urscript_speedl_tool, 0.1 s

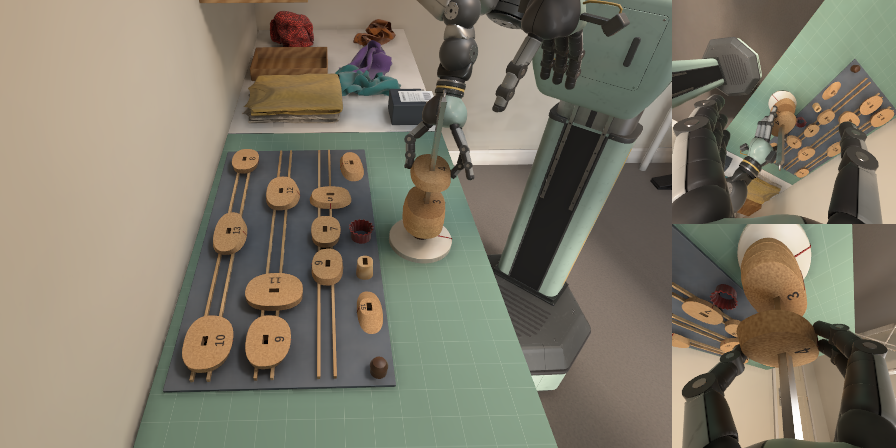R 206 560 808, -19 84 -50, 90 -5 -42, 79, tips 0 -51 145, 23 41 147, 0 46 147, -23 83 143. L 305 317 671, 0 100 1, -79 0 -61, 126, tips 0 76 145, 23 -74 147, 0 -74 147, -23 -74 147. Base. Camera 1575, 0 67 74, 100 0 0

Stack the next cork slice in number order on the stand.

speedl(in_tool([0.095, -0.010, 0.149, 0.00, 0.00, 0.00]), a=5) # right
rq_move(125) # right
set_thumb([0.000, 0.000, 0.000]) # right
set_index([0.000, 0.000, 0.000]) # right
set_middle([0.000, 0.000, 0.000]) # right
set_ring([0.000, 0.000, 0.000]) # right
speedl(in_tool([0.000, 0.000, 0.000, 0.00, 0.00, 0.00]), a=5) # left
rq_move(0) # left
set_thumb([0.000, 0.000, 0.000]) # left
set_index([0.000, 0.000, 0.000]) # left
set_middle([0.000, 0.000, 0.000]) # left
set_ring([0.000, 0.000, 0.000]) # left
set_base([0.000, 0.000, 0.00])
